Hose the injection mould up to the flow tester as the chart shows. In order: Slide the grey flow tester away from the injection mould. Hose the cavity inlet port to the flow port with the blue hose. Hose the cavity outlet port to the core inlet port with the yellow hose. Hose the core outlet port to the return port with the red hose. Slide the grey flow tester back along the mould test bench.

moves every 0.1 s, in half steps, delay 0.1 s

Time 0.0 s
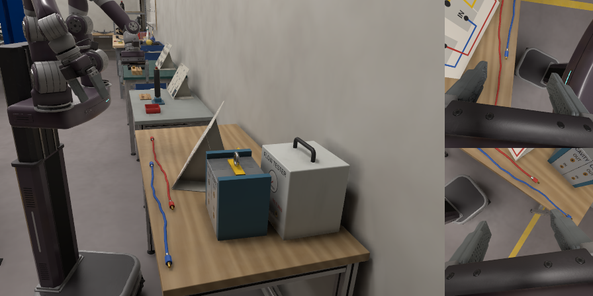C522 R398567525538592512582473450094e343477565 L406574625511590458402502479094e348478650

hold
B501498501
B505494504
B509488508
B514482512
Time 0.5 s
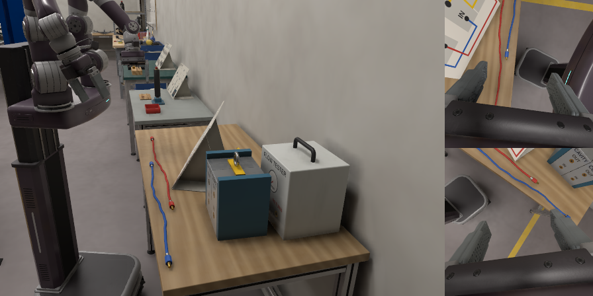C522 R399567524538592513583473451094e344477564 L406574625511590458402502478094e348478648

B519476515
L505500493 B523471519
B527466522
B531461525
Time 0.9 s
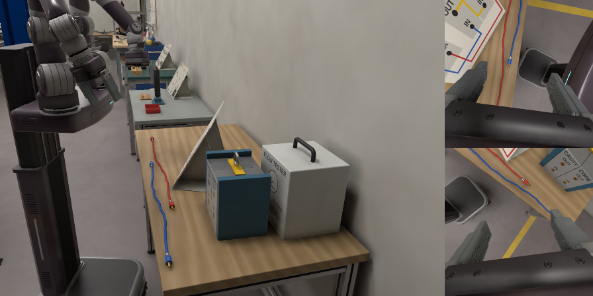C522 R412567515537592515585473455094e353477553 L413574616513590459404502473094e353478638

B534458528
B537454531
B540451533
B541449534
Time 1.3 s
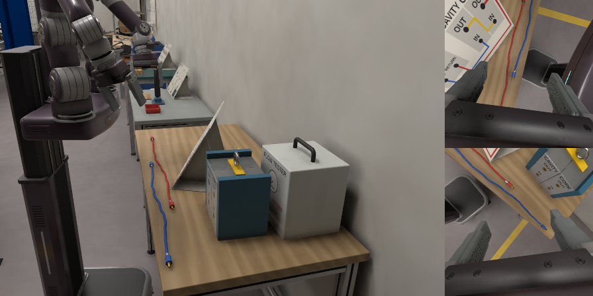C522 R434567502536592518589473463094e371477536 L426574602517590460406502465094e364478620

B543447535
B544445535
B544445536
B544445537
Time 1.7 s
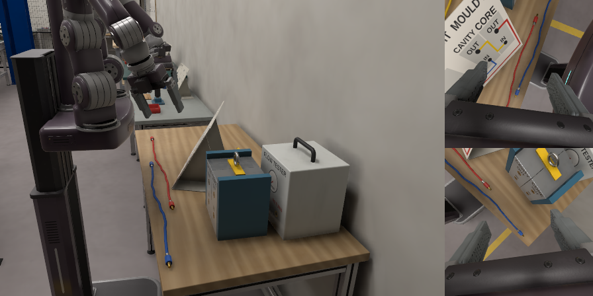C522 R462567488533592522592473472094e396477515 L444574587521590463411502455094e380478598

B543448535
B542448534
B540450533
B538453531
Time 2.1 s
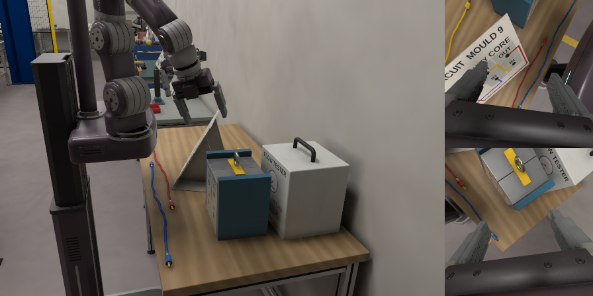C522 R492567477531592525595473482094e423477497 L463574574525590465416502446094e398478578

B536456529
B532460526
B528464523
B524469520
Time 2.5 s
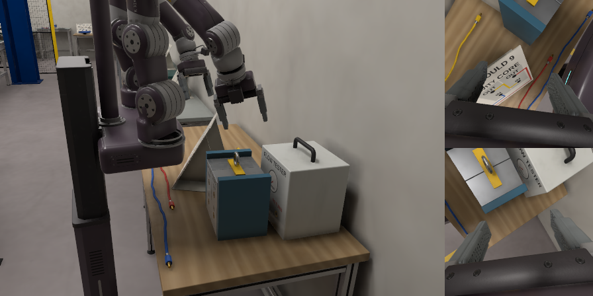C522 R517567471528592528596473491094e447477485 L480574565528590468421502439094e415478563

B520475517
R494496504 B516480514
B511486509
B507492505
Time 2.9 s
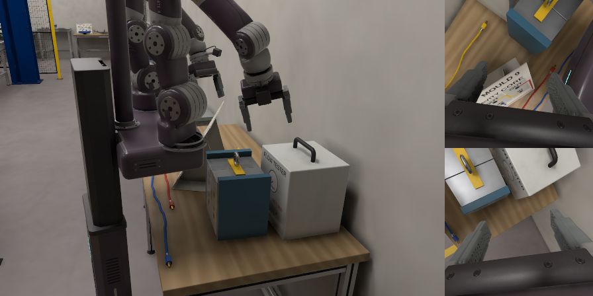C522 R531567469527592529596473495094e461477479 L489574561529590469424502435094e425478555

hold
hold
hold
hold
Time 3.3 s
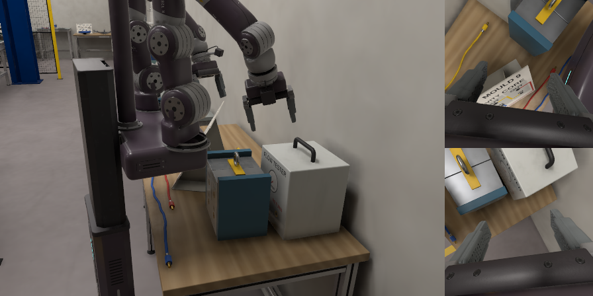C522 R532567470527592529596473496094e464477478 L490574561530590469425502434094e427478554

hold
hold
hold
hold
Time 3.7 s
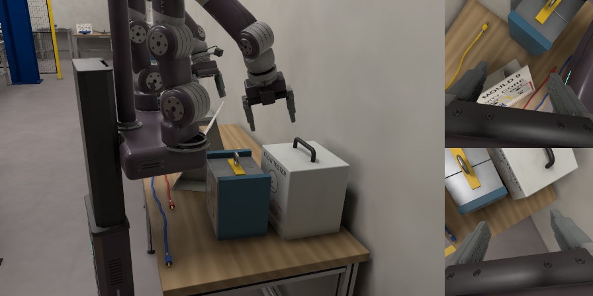C522 R532567469527592529596473496094e464477478 L490574561530590469425502434094e427478554

hold
R514502503501508498460 L510502508501492498460
R533506505502518496460 L522504520503482497460
R555510509503530493460 L540508536506468496460
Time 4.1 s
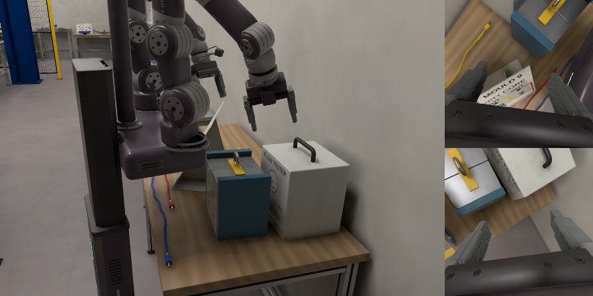C522 R534568470529591528596472492094e465477477 L491575562532590471428503431094e428478554

R575514513505542489500 L556512549507456492500
R584516517506550485500 L560514559509448489500
R583516519509556484500 L557514566511444489460
R574514519509558484472 L549512570511440489487
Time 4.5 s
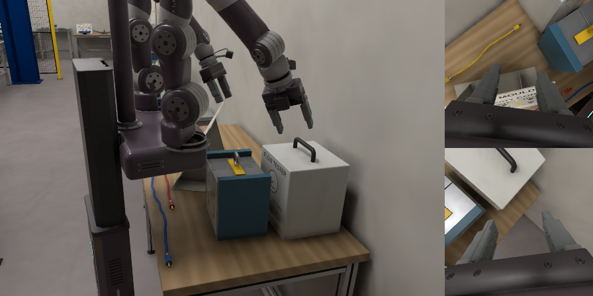C522 R550571473543588520586467460056e472477473 L503578573544589488455510411045e433478558

R567514521511558483500 L543510574512438487500
R556512521512558481500 L536508575512438486500
R546514519510558480500 L527506576512438486500
R536512517510556480500 L516504578514440486500
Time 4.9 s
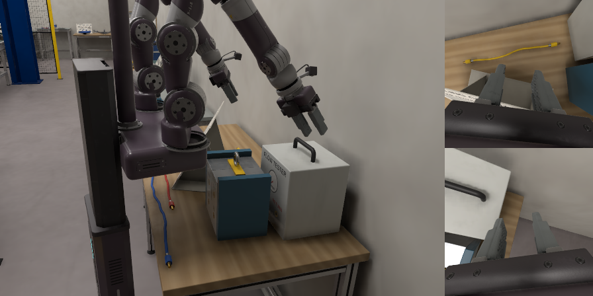C522 R565576477558581504556464425042e482478473 L512580589550585517500519402042e441479561

R526508515509554478500e527520518 L506504576517440485500
R518506514508552475500e535510525 L497502572517440485500
R512504513509550471500e541510532 L491498570518442483500
R505502513508546469500e537514537 L484494565519444484500e542508508
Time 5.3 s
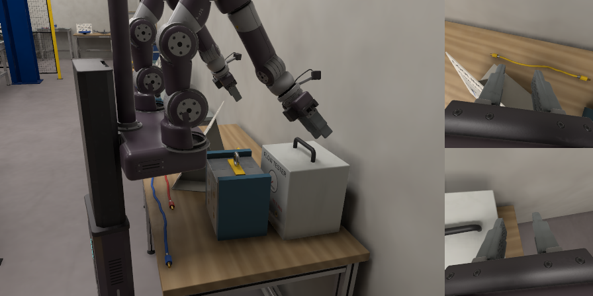C522 R570578480568571483515464408042e489482477 L513581606544577547545526414042e448482564

R497500512505540467489e530520538 L478492560522446483500e546510510
R494498510499518470500 L473490551524450484500
R494498510495494474500 L473488539526458485489
R496500509490472483500 L488490508524482488500
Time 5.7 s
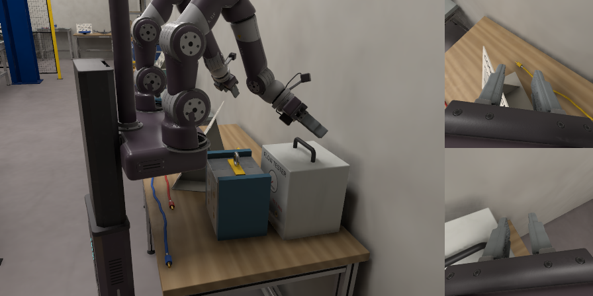C522 R570578483578555470487467407031e496486484 L509580618530563572576530442041e457484565

R498502510486454488500e505506487 L508492475525508493500
R497504512484444491500e504506476 L530496443522532498500e513508490
R496506516481440492500 L546502419519550501500
R494506515481440492500 L551504411520558504500
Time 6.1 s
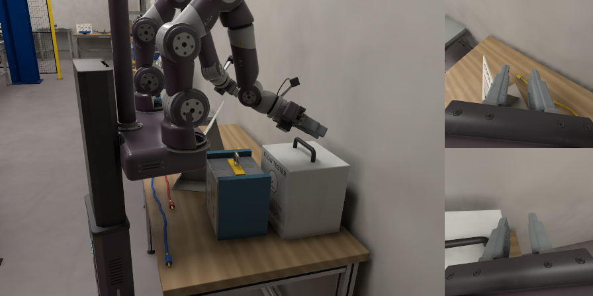C522 R570579486589545494516456411031e497488482 L512579611541548577571536439031e462488563

R494506515481442492500e523508464 L552504409519560506500
R491508516481442492500e536508460 L552504409517560505500
R491508516484440491500 L551506411516560504500
R491506516482440491500 L550506408517562505500
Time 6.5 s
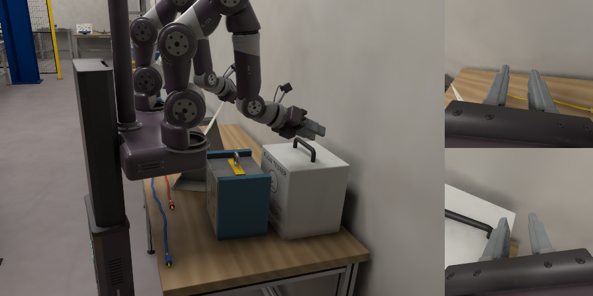C522 R569581489587541527547443433031e501490474 L524580591570540559538549421031e465490558

R490506513482442491500 L549506406517562505500
R488506513482442491500 L548506403517562505500
R487508510482442491500 L546506402517562505500
R487510510480442490500 L544506403517562505500
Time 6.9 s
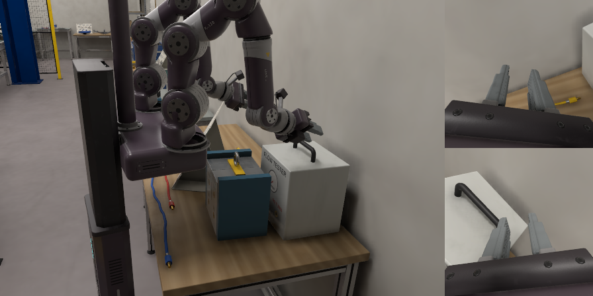C522 R567582493572541557565432466031e506493465 L535581570588537528500561421031e467493555

R486510507480442490500 L542506403517562505500
R487508505481444492500 L542508403517562505500
R487508505483450493500 L540506406519562506500
R490506503488464493500 L538506407519562506500
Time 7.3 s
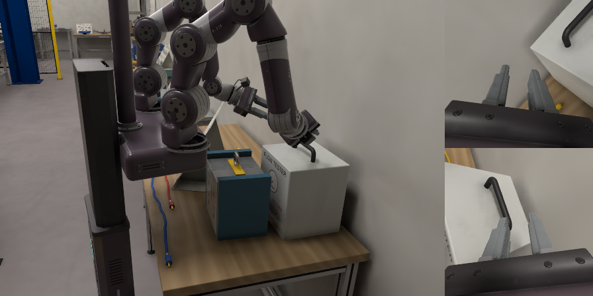C522 R564585494546546576567426505031e512494459 L545583548592539492465570438031e471495555

R495504502493478495500 L534508410517560505500
R496502500496490498500 L530508415515558506500
L526506424515552506500
L519504447512538503500
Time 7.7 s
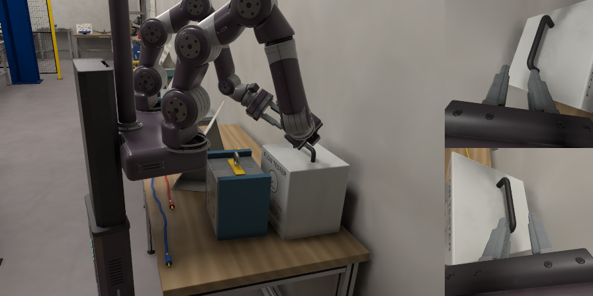C522 R564586495536549580564425518031e515496458 L553585528579546460441574469031e477497555

L510500470508526501500
L503498488
L498498499
hold
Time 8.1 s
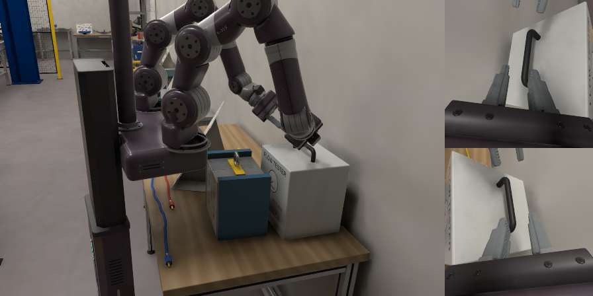C522 R564586495536549579564425518031e514496458 L556586522572549451436575482031e480498554

L497498501
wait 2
R497496503 L495496502
R494494504
hold
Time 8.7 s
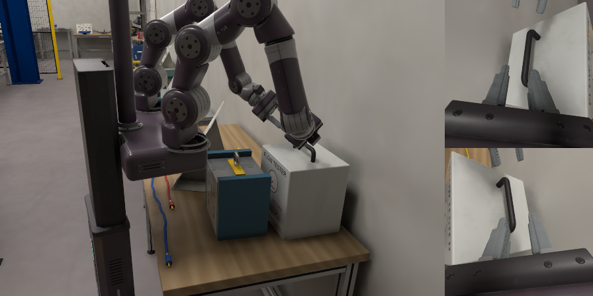C522 R564586495536549579564425517031e514495458 L556585522572549451436575482031e480498554

hold
hold
R500504506500500500503 L502506496500500500503
R502512512 L507514492
R505524519498498499500 L516524487
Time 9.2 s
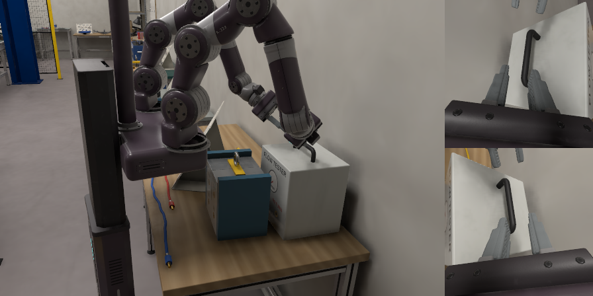C522 R563586495536549579564425518031e515495458 L556586522572549451436575482034e481498554

R508534527 L520532482
R509534530501498498500 L521530485
R509528525 L518522488
R506520522 L513514490
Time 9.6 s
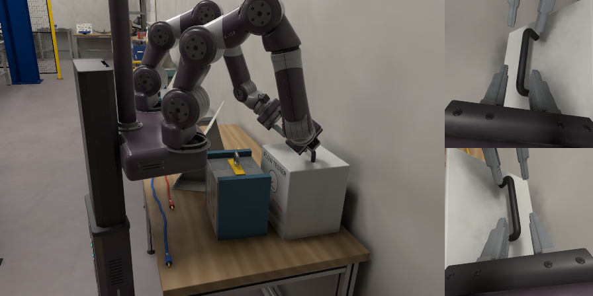C522 R566593501534549580563425519034e521500460 L561593518572550451436575482034e487504552

R503514519 L508510490
R502510516 L505508493
R501508513 L506504496500498500466
R501506509 L503502497
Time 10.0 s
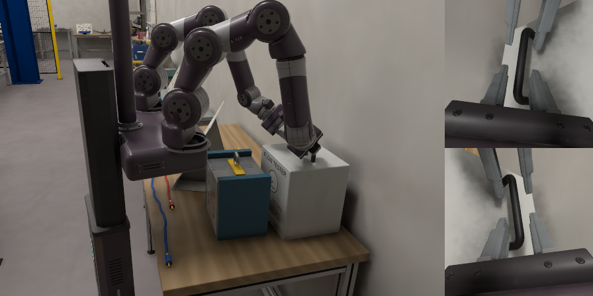C522 R568597505535549580563425519034e524504462 L564596516572549451436575482034e490507550

R501502507
R500500506 L502496501499500497500
hold
hold
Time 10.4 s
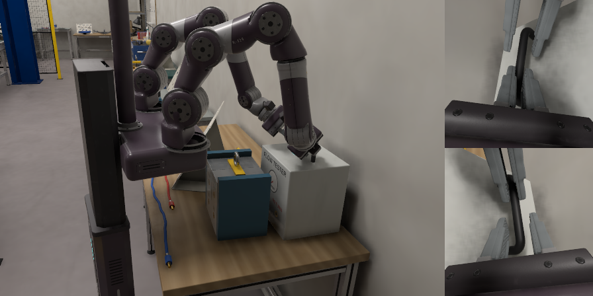C522 R568598506535549580563425519034e526505463 L564596516572549452436575481014e490508549

R498498499500500500466
hold
hold
R499498502
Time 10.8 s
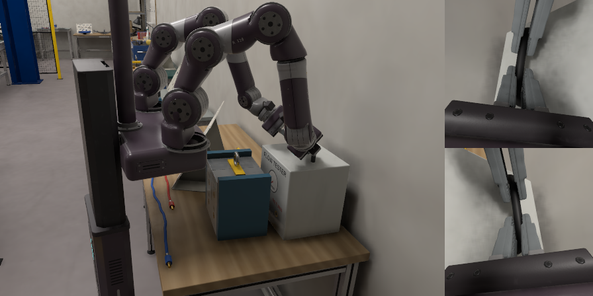C522 R568598506535549580563425519013e526505463 L564596516572549451436575481014e490508549

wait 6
R499496502 L500494500
R499494502
R501492498500500500500 L502490496
R502490494 L504488491
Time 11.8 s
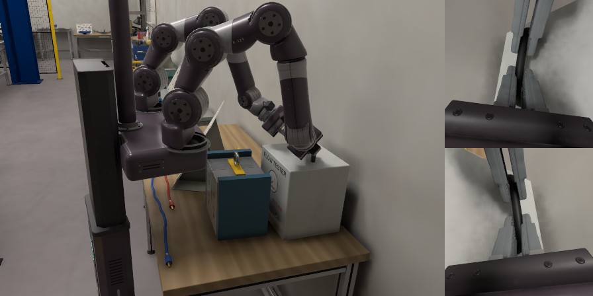C522 R568598506534549580563425519014e525505463 L564596516572549451436575481014e490508549

R503488486501498498500 L505486483501498498500
R507486477501496498500 L508484475
R512486466 L511484463499496497500
R514484454500494496500 L513484451
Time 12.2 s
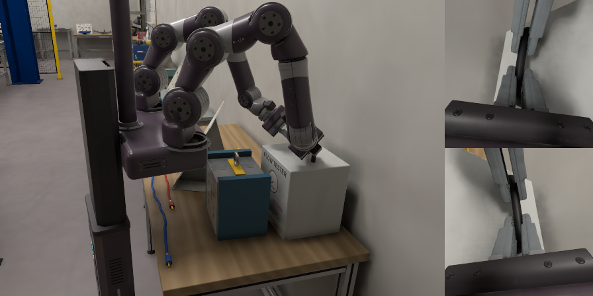C522 R568598506532550581564426520014e526505462 L565596515572551453436574481014e489507548

R516484450 L513484447498496495500
R513484453500496494500 L512484449498498495500
R510484461500496494500 L509484456498498495500
R508484464500496496500 L508484458498498495500
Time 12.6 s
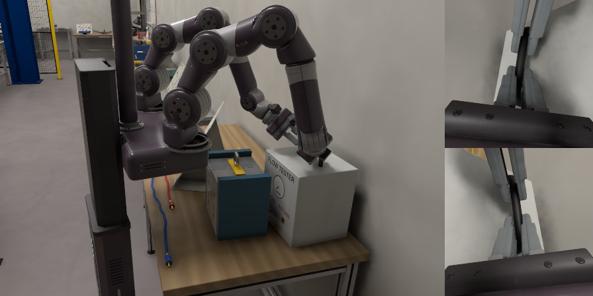C522 R571598497529550582563426523014e527506457 L567596506575551457437574478014e489508542

R509484463502496496500 L509484456
R511484457502496496500 L509484452498500495500
R512484455500496496500 L510484450498498495500
R511486457500496496500 L509484452
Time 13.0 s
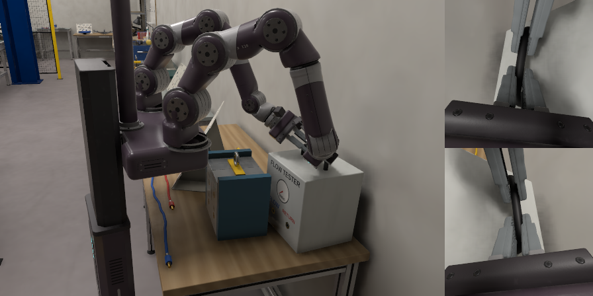C522 R573598491525550583562426526014e528508452 L569596500576551461438574475014e489510537

R509486463500496496500 L509484456496500494500
R508486464500496496500 L508484458498500495500
R510486461500496496500 L509484456497500497500
R511486457500496496500 L511484453497500497500
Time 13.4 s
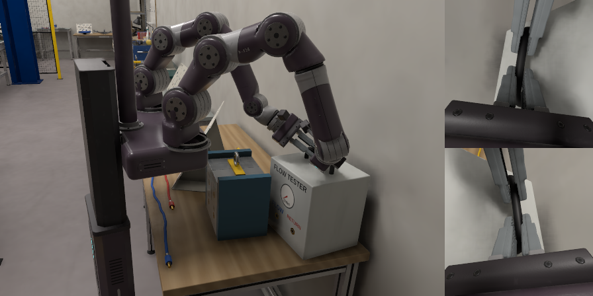C522 R575598484522550584561426528014e529510448 L571596493578551464439574473014e489511532

R511486457500496496500 L511484453498500495500
R510486459500496496500 L508484454498500495500
R509486463500496496500 L507484457496500494500
R509486463 L508484458498500495500
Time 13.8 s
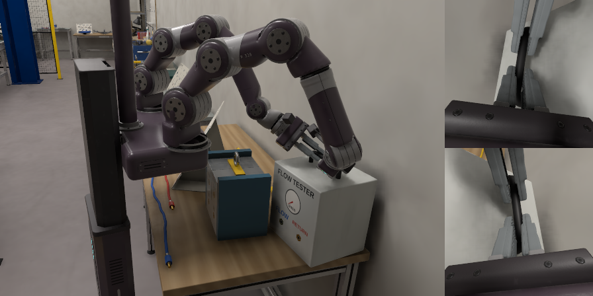C522 R578598477519550585560426530014e530513444 L573596486579551466440574471014e489514527

R508486464500498496500 L508484460498500495500
R507486468500498496500 L506484464
R505486478 L502484473
R501488487500500496500 L500486483
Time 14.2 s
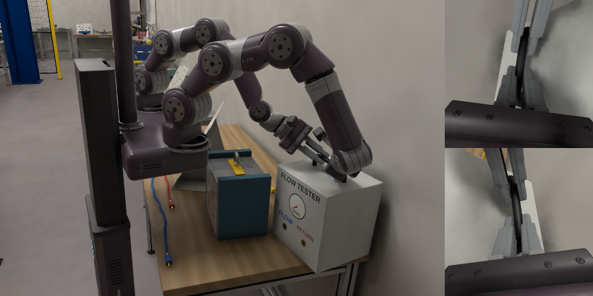C522 R580598472517550585559426531014e531515441 L574596480580551468440574470014e489516524

R500490496 L499488493497502497500
R498492499 L498490495497502497500
R497494501 L496492498
R496496505 L496494500
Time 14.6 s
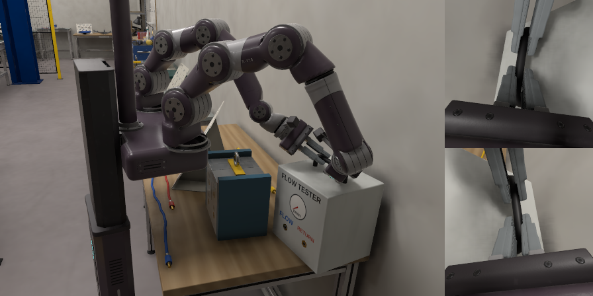C522 R580598471518549585559425531014e531515441 L574596480580550468441575470014e489516523

R496498505 L495496502
R495498507
hold
hold
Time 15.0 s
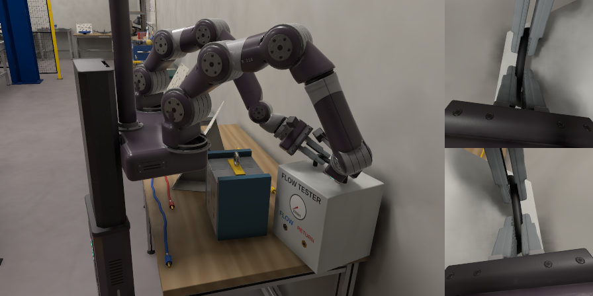C522 R580598471518549585559425531014e531515441 L574596480580550467441575470014e489516524

R497498503500500500500
hold
hold
hold
R497498501
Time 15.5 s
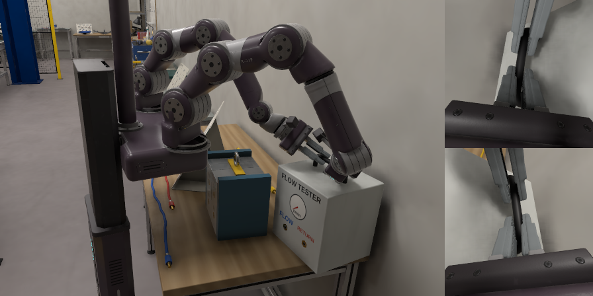C522 R580598471518549585559425530013e531515441 L574596480580549467441575470014e489516524

hold
hold
hold
R497498503500500500524 L494496504498500499524
hold
